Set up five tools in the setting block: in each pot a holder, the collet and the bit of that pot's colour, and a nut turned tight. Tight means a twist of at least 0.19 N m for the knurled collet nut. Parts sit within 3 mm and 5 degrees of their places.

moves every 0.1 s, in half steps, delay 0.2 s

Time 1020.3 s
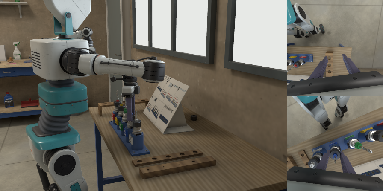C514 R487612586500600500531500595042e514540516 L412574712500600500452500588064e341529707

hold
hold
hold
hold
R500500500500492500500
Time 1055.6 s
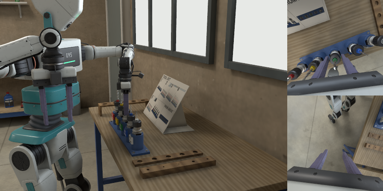C514 R436574466500600500590500543064e366531451 L480611609500600500520500402054e477534683

L500500500500478500500
hold
L500500500500502500460
L500500500500502500460
L500500500500500500460
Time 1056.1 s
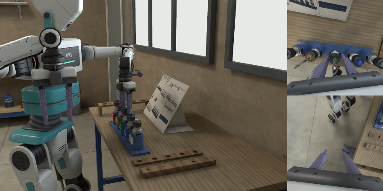C514 R436574466500600500590500543064e366531451 L480612609500600500556500417054e477535683

L500500500500500500460
L502500498500500500490
L502500498500500500490
L502500498500500500490
hold
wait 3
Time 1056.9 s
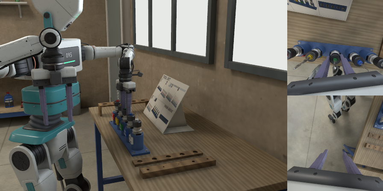C514 R436574466500600500590500543064e366531451 L480612609500600501555501417042e478535683

L502500498498546500500
L502500498498592500500e500494500
L502500498500608498500
L502500498500610498500
L502500498498610500500
L502500498500610500500e502494500
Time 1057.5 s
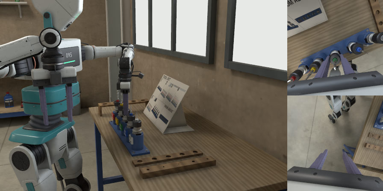C514 R436574466500600500590500543064e366531451 L480612609500600500493500400042e477535683

L502500498500610500500
L502500498500610500500
L502500498498608500500e500496500
L500500498498608500500
L500500498500610500500
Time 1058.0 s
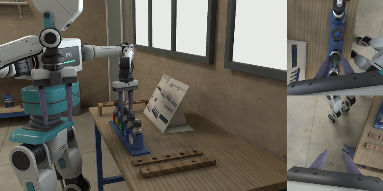C514 R436574466500600500590500543064e366531451 L480612609500600500410500456042e478534683

L500500498500610500500e500492498
L502500498498608500500
L500500498498608500500
L500500498500608500500
L500500498500608500500e502494496
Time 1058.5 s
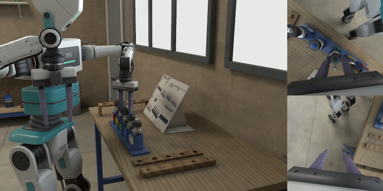C514 R436574466500600500590500543064e366531451 L480612609500600500417500556042e478533683

L500500498500608500500
L500500498498608500500
L502500500498608500500
L500500498500610500500e500494502
L500500498500610500500
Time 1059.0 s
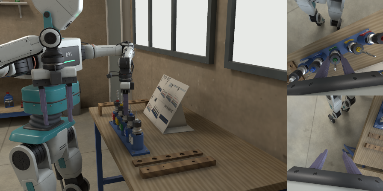C514 R436574466501600500590500543064e366531451 L480612609500600500506500600042e478532683

L502500498500608500500
L502500498500608500500e500496502
L502500500500600500512
L502500498500562500500
hold
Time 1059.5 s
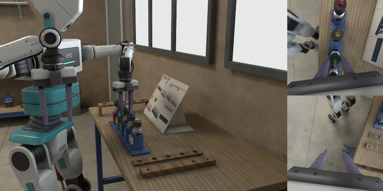C514 R436574466500600500590500543064e366532451 L480612609500600500589500546042e478531683

hold
L502500500498500500500
hold
L498500502500492500500
L498500500500454500500e502494494
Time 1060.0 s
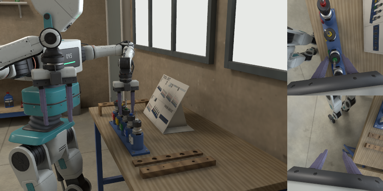C514 R436574466500600500590500543064e367532451 L480612609500600500596500529054e478531683

L500500498500412500500
L500502500500394500500
L500502502500392500500
L500498500500392500500e500498498
L500500500500392500500
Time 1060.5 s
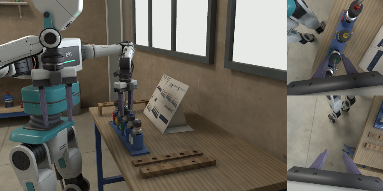C514 R436574466500600500590500543064e366531451 L480612609500600500558500582054e478531683

L500500500500392500500
L500500500500392500500
L500500500500392500500e500500500
L500500500500392502500
L500500500500392502500
